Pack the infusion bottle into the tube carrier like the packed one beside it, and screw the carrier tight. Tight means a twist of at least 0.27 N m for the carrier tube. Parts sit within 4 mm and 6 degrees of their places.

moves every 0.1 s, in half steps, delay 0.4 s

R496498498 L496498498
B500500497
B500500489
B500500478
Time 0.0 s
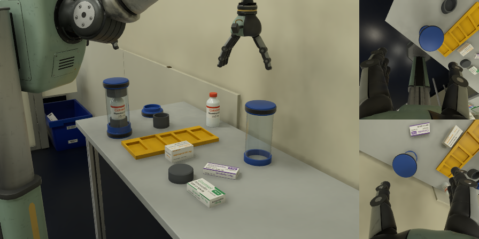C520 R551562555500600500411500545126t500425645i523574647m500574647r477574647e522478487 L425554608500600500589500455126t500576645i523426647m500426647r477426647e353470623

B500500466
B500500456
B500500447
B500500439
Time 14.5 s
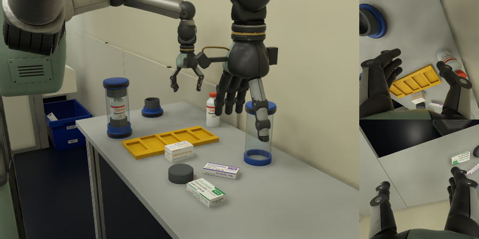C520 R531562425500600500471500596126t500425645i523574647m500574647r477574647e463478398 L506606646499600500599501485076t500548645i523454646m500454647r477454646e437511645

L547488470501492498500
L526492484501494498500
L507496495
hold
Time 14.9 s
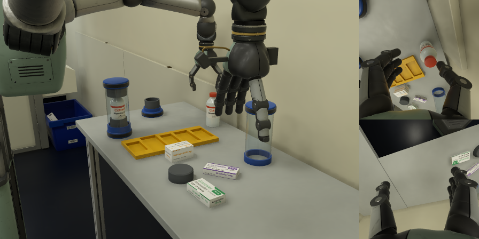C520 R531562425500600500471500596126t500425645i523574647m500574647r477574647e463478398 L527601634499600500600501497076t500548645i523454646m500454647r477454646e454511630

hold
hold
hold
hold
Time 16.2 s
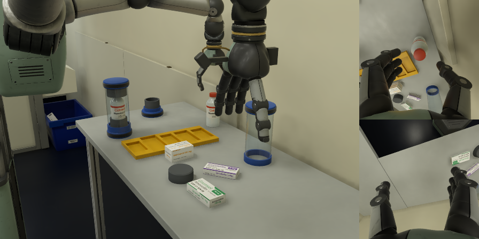C520 R531562425500600500471500596126t500425645i523574647m500574647r477574647e463478398 L532600631500600500600500501076t500548645i523454646m500454647r477454646e461512621

L496566503t500499500i500502500m500501500r500501500
L496554500t500497500i500505500m500505500r500504500
L494542499t500495500i500507500m500507500r500507500
L494532499t500492500i500510500m500510500r500510500
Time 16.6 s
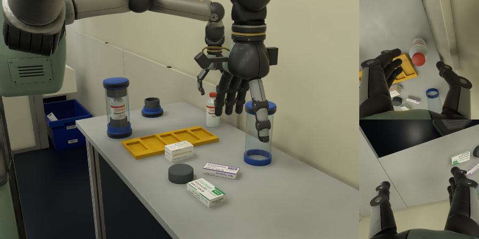C520 R531562424500600500471500596126t500425645i523574647m500574647r477574647e463478398 L533607632500600500600500501075t500547645i523455646m500455647r477455646e462517619

L495518502t500489500i500511500m500511500r500511500
Lt500488500i500511500m500512500r500512500
L496500500t500488500i500511500m500499500r500511500
Lt500499500i500505500m500497500r500505500
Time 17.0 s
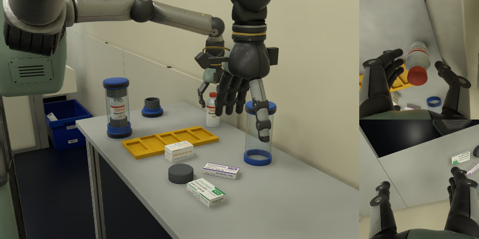C520 R531562425500600500471500596126t500425645i523574647m500574647r477574647e462478398 L533620632499600500600501501067t500544645i523459646m500459646r477459646e463524617

Lt500502500i500504500r500504500
Lt500490498i500504499m500510499r500504499
Lt500477493i500509497m500514497r500509497
L496496500t500470490i500513496m500517497r500513496
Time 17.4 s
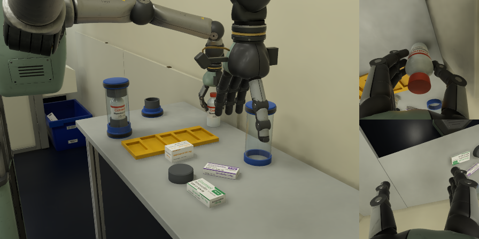C520 R531563424500600500471500596126t500425645i523574647m500574647r477574647e463478398 L533622632500600500600500501049t500534645i523472647m500467647r477472647e464526617

L496484500t500472490
L496466500t500472490i500514496m500518496r500513496
L496448500m500519496
L496436500
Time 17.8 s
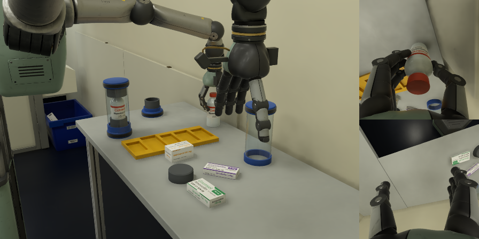C520 R531563425500600500471500596126t500425645i523574647m500574647r477574647e463478398 L533622632500600500600500501047t500531645i523475646m500466647r477476646e464526617

L493444501
L496460500
L496480500
hold
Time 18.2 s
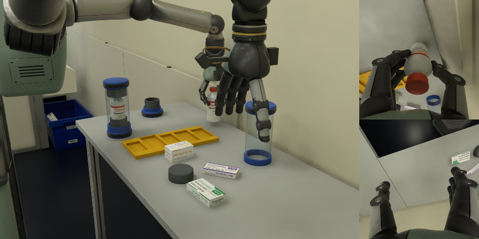C520 R531562425500600500471500596126t500425645i523574647m500574647r477574647e462478398 L533615632500600500600500501047t500531645i523475646m500466647r477476646e463522618

hold
hold
L493496501
hold
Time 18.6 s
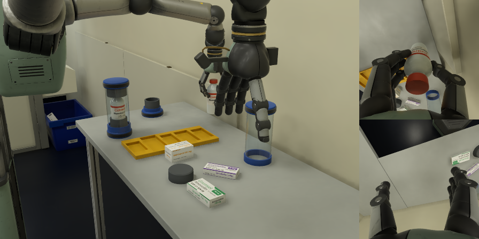C520 R531562424500600500471500596126t500425645i523574647m500574647r477574647e462478398 L533608632500600500600500501047t500531645i523475646m500466647r477476646e462517619

L486496506
L469494513500496500500
L445490528500492500500
L423486542498490499500
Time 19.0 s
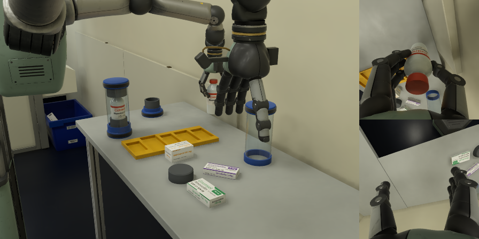C520 R531562425500600500471500596126t500425645i523574647m500574647r477574647e462478398 L533608632500600500600500501047t500531645i523475646m500466647r477476646e462517619

L408484550497488501500e424474578
L401482553499488502500e423472568
L400482550499486502500e419478562
L403484550499486502500e418486555
